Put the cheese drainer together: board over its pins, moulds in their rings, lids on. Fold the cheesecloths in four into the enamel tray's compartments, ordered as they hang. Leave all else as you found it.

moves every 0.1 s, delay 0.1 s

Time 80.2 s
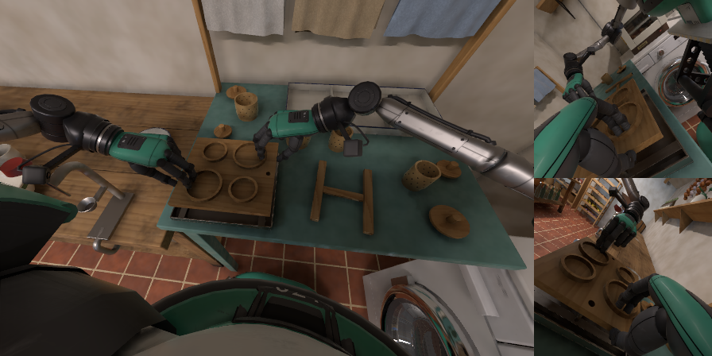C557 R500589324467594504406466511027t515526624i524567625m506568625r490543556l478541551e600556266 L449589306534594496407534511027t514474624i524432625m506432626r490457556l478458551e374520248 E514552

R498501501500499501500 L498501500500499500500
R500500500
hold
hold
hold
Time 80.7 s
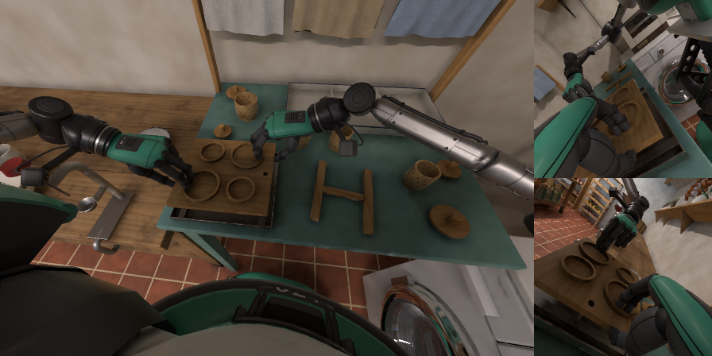C557 R499589325466594503406466510027t515526624i524567625m506568625r490543556l478541551e599556267 L447589306533594496406534510027t514474624i524432625m506432626r490457556l478458551e373519247 E514552

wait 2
L500500499
hold
R500500500500500501500 L500501499
R500502501 L500502499
R500503501 L500503500499499500500
R500503500500499501500 L499503500
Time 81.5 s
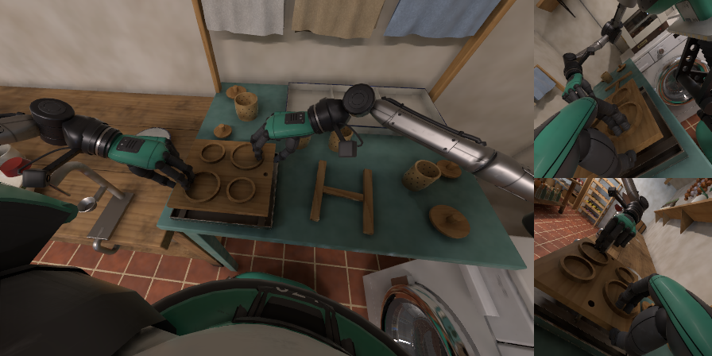C557 R499590325466594503407466510027t515526624i524567625m506568625r490543556l478541551e599557267 L448590306534594496406534510027t514474624i524432625m506432626r490457556l478458551e373519247 E514552

R500504500 L499504500
R500504500 L500505499t504478493i498511497m500513495
R500504500500500501500 L500505500
R500504499 L500504500
R500505499 L500504500
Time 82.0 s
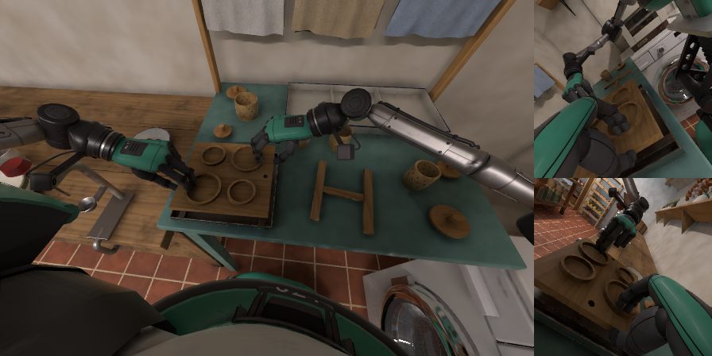C557 R499593325466594503407466510027t515526624i524567625m506568625r490543556l478541551e598558267 L447593306533594496406534509027t515474624i523432625m506432626r490457556l478458551e373520248 E514552

R500505500 L500504499
R500504500 L500505499
R500503500 L500505500
R500504500 L500504500
R500504500 L500504500
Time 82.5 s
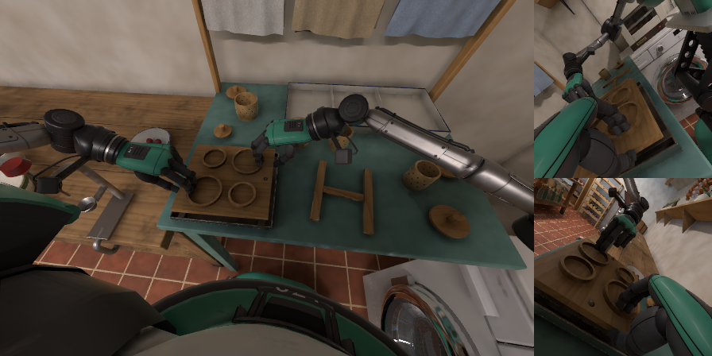C557 R499595325466594503407466510027t515525624i524567625m506568625r490543556l478541551e598560266 L447595306533594496406534509027t515474624i523432625m506432626r490457556l478458551e373521249 E514552

R500505499 L500505499
R500505499 L500505499
R500505500 L500504499
R500503500 L500504499
R501503500 L500504499
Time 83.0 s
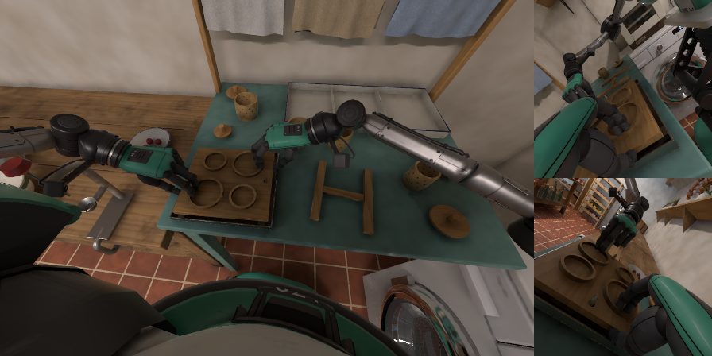C557 R498598325466594503407465510027t515525624i524567625m506568625r490543556l478541551e597561266 L447598306533594496406534509027t515474624i523432625m506432626r490457556l478458551e373521250 E514552

R501502500 L500503500
R500499500 L500499500
hold
hold
hold
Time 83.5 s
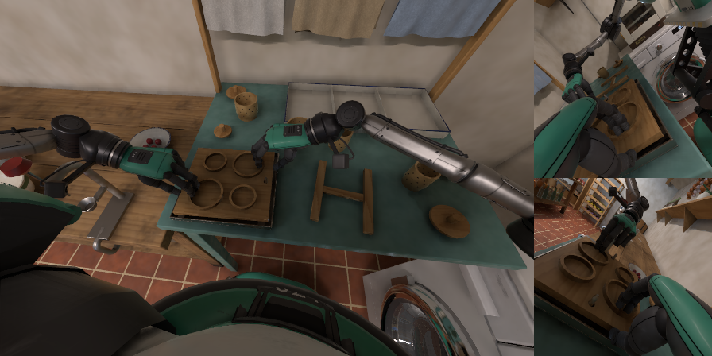C557 R498598325466594503407466510027t515526624i524567625m506568625r490543556l478541551e597561266 L447598306533594496406533509027t515474624i523432625m506432626r490457556l478458551e373521250 E514552

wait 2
Rt502512497i499493498m500494498 L500500500500500500500t501488497i500506498m500507497
Rt500501500i500499500m500499500 Lt500499500i500501500m500501500
Rt500499500i500501500m500501500 Lt500501500i500499500m500499500
Rt500498500i500502500m500502500 Lt500502500i499499500m500499500
Rt500498500i500502500m500502500 L500500500t500503500i500498500m500498500
Rt500497500i500502500m500503500 Lt500504500i500498500m500498500
Rt500496500i500503500 Lt500505500i500497500m500497500
Rt500495500 Li500499500
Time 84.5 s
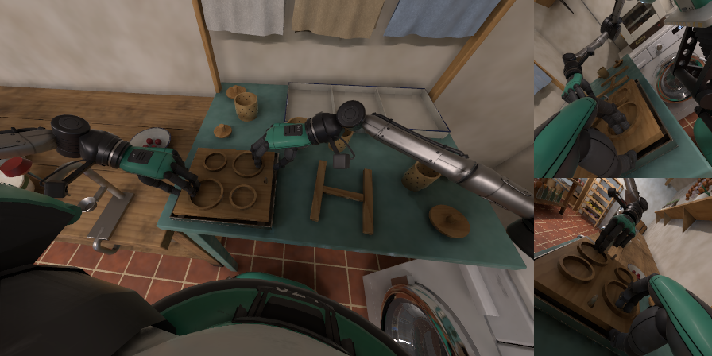C557 R498598325465594503407465510032t515524624i524570626m506572626r490543556l478541551e597561266 L447598306533594496406533509031t515475623i523429625m507429626r490457556l478458551e373521250 E514552

Rt500494501 Lt500506501
Rt500494501
L500500500t500506501
Rt500493501 Lt500507501
L500499501t500507501
R500500500t500492501 Lt500508501
hold
Rt500492500 L499500500
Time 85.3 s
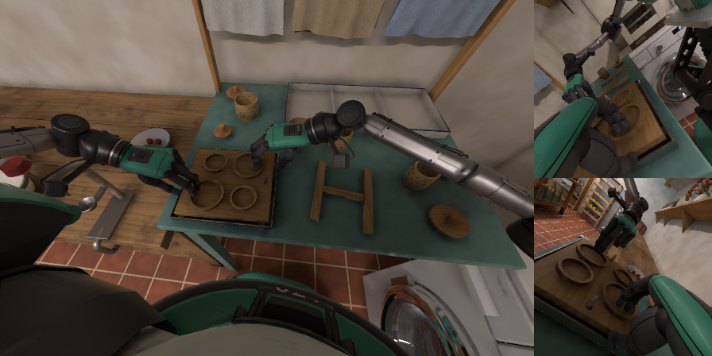C556 R498598325465594503407465510036t515522624i524572626m506573626r490543556l478541551e597561266 L448598306533594496406534509035t516477624i523428625m507427626r490457556l478458551e373521251 E514552

Lt499507501
Rt500492500 Lt499508501
hold
hold
Rt501492501 Le499504498
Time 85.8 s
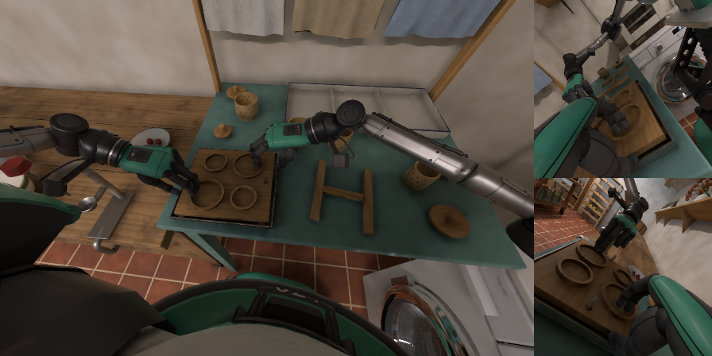C556 R498598325465594503407465510037t515521624i524572626m506573626r490543556l478541551e597561266 L447598306533594496406533509040t515482624i523428625m507427626r490457556l478458551e373521250 E514552

Lt500497500r500502504l500502503e499508496
Lt500495500e499510495
Rt500493501 Lm500500499r500501503e499511495
Lt500496500r500500502l501500502e499511495
Lr500500502e499511495
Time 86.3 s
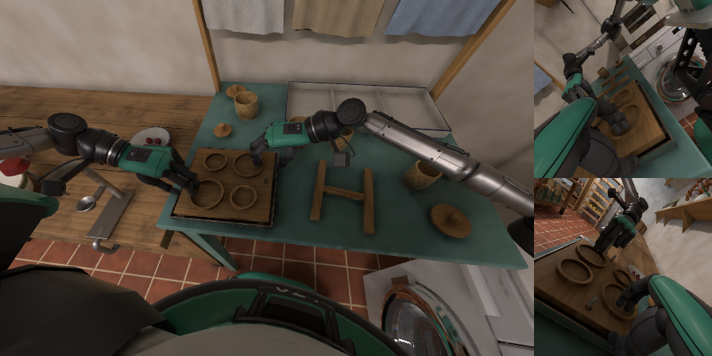C557 R498597325465594503407465510037t515521624i524572626m506573626r490543556l478541551e597561266 L447597306533594496406533509039t515481625i523428625m507427626r490459560l478460554e373524248 E514552

Lt500497499l501500502
Lr500500502
Lr500500502l500500502
Lt501498500
Ll500501501
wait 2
R502501500 L501499500
R502500500 L501498500
R502496500 L501494500e499503496
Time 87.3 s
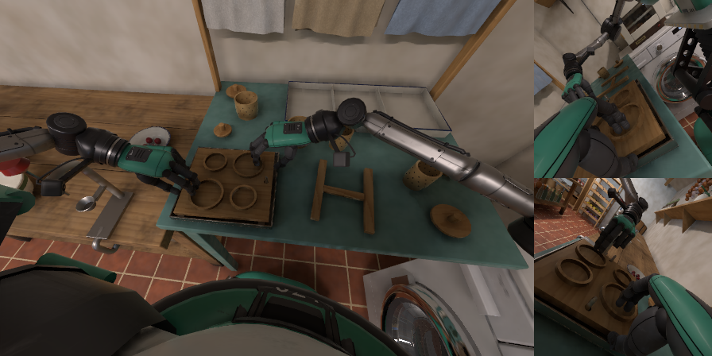C557 R498597325465594503407465510037t515521624i524572626m506573626r490543556l478541551e597561266 L447597305533594496406533509037t515479624i523428625m507427625r490459563l478461557e373527247 E514552

R501490500t499492501 L501489500
R501482500500501499500 L501482502t501500500r500501501l501500501
R501478499t500504500r500498503l500500503 L501478502500499501500t500501500i501499500r500500502l501500502
R504475502500503499500t500507500r500497504l500499503 L503474508500497501500r500500502
R508476503499506498500r500499505l501498506 L504475514500494502500t499501500r500500502
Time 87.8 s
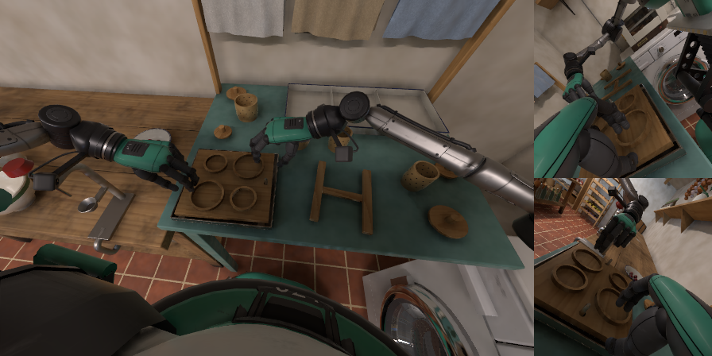C556 R499592326466594503407466511044t515514625i524572626m506573626r490543556l478541551e598559267 L448592307533594496406533509036t516478624i523428625m507427625r490460564l479461558e373529245 E514552

R513480505499509497500r500499503l500499504 L507480522499491503500l500500501
R518485507499511496500l500500503 L509485529499489504500
R521490509498512495500r500500502l500500502 L511489534499487505500
R523492511498514494500r500500502 L511491536500485505500
R523492512498515494500l500500502 L511492536500485505500
